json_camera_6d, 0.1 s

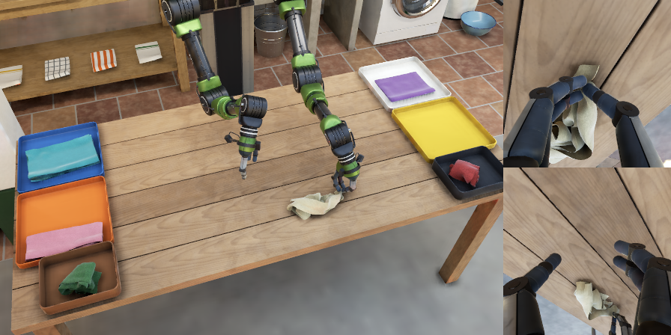R -13 -4 1695, 1 67 74, 30 -71 64, 72, tips 0 -45 146, 12 44 147, -12 44 147. L 343 80 1748, 0 67 74, 64 57 -52, 0, tips 0 3 145, 12 -9 147, -12 -12 146. Base. Camera 1393, 0 -67 -74
{"right": {"position": [-0.013, -0.004, 1.695], "rotation": [-0.954, -0.217, 0.205, 0.299, -0.709, 0.639], "gripper": 0.072, "thumb": [0.000, -0.045, 0.146], "index": [0.012, 0.044, 0.147], "middle": [-0.012, 0.044, 0.147]}, "left": {"position": [0.343, 0.080, 1.748], "rotation": [0.770, -0.474, 0.427, 0.638, 0.569, -0.519], "gripper": 0.000, "thumb": [0.000, 0.003, 0.145], "index": [0.012, -0.009, 0.147], "middle": [-0.012, -0.012, 0.146]}, "base": [0.000, 0.000, 0.000]}

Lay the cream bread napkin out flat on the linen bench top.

{"right": {"position": [-0.013, -0.004, 1.695], "rotation": [-0.954, -0.217, 0.205, 0.299, -0.710, 0.638], "gripper": 0.073, "thumb": [0.000, -0.045, 0.146], "index": [0.012, 0.045, 0.147], "middle": [-0.012, 0.044, 0.147]}, "left": {"position": [0.344, 0.072, 1.745], "rotation": [0.770, -0.475, 0.426, 0.638, 0.570, -0.518], "gripper": 0.000, "thumb": [0.000, -0.005, 0.142], "index": [0.012, -0.002, 0.144], "middle": [-0.012, -0.008, 0.145]}, "base": [0.000, 0.000, 0.000]}
